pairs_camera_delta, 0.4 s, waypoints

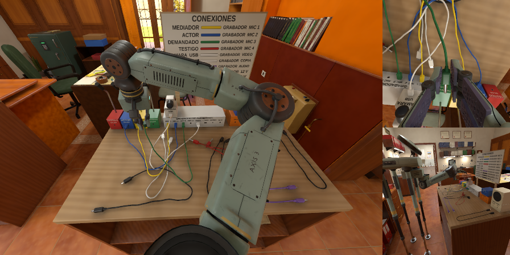R -182 -18 533, -5 60 80, -98 13 -16, 14. Base. Head 0 41. Camera 504, 0 -75 -66

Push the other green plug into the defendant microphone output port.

position x=-24 y=+17 z=+82 rotation rx=-0.3 ry=+4.8 rz=+4.2 grip=-5 | base forward=+0 left=+0 turn_left=+0.0
